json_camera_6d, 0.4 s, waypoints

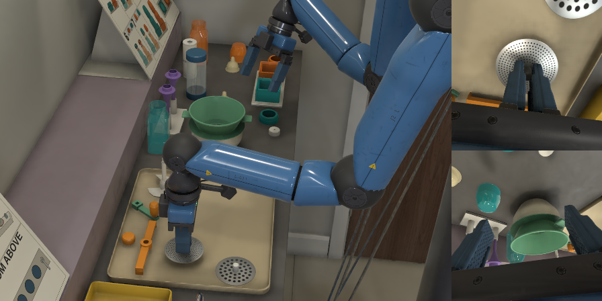R 84 -178 1801, -36 89 28, 64 45 -62, 94. L -85 187 1462, -3 82 57, -6 57 -82, 11. Base. Camera 1034, 3 -82 -58
{"right": {"position": [0.084, -0.178, 1.801], "rotation": [0.683, 0.045, 0.729, 0.637, 0.452, -0.624], "gripper": 0.094}, "left": {"position": [-0.085, 0.187, 1.462], "rotation": [0.998, 0.059, -0.037, -0.065, 0.572, -0.818], "gripper": 0.011}, "base": [0.000, 0.000, 0.000]}

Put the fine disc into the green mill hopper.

{"right": {"position": [0.085, -0.178, 1.801], "rotation": [0.683, 0.045, 0.729, 0.637, 0.452, -0.624], "gripper": 0.094}, "left": {"position": [-0.079, 0.142, 1.454], "rotation": [0.998, 0.059, -0.038, -0.065, 0.573, -0.817], "gripper": 0.000}, "base": [0.000, 0.000, 0.000]}
